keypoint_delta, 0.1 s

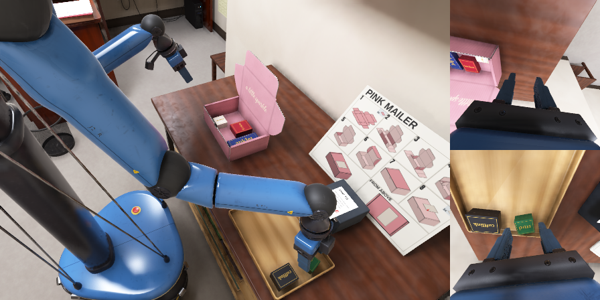R 247 710 249, 17 97 -17, 70 0 71, 56. L -131 606 896, 38 90 18, -43 0 91, 40. Base. Camera 764, 2 76 65, 100 -3 0

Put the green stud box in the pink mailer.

R504521495501500500501500500 L500500500500500500500500500 B500500500
